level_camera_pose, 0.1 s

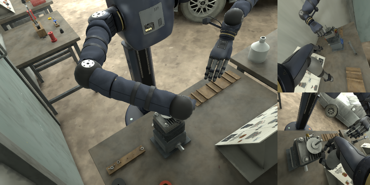R 53 690 472, 0 100 -1, 24 1 97, 3, tips 19 35 104, 18 61 108, 7 45 70, -10 42 62, -22 41 56. L 215 647 667, -14 98 -13, 49 18 85, 96, tips 15 14 122, 21 -109 123, 4 -109 124, -13 -109 121, -28 -107 100. Base. Camera 894, -12 74 66, 99 16 0
R513672368500600499524501597003t500500500i500500500m500500500r500500500l500500500 L554662417486598487549518585096t500500500i500500500m500500500r500500500l500500500 B500500500

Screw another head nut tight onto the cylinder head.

R513673368500600499524501597007t494497501i505502500m500500499l501500500 Ll500500499
